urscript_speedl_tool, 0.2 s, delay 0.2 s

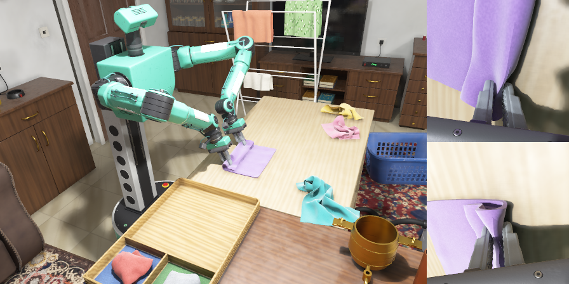R 10 867 1284, 38 91 -19, -81 43 41, 13. L 87 864 1446, 38 90 -19, -81 43 41, 12. Base. Camera 1668, -3 51 86, 100 7 0

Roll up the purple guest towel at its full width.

speedl(in_tool([0.000, 0.000, 0.000, 0.00, 0.00, 0.00]), a=5) # right
rq_move(236) # right
speedl(in_tool([0.001, 0.001, -0.003, -0.02, 0.03, 0.01]), a=5) # left
rq_move(245) # left
set_base([0.000, 0.000, 0.00])
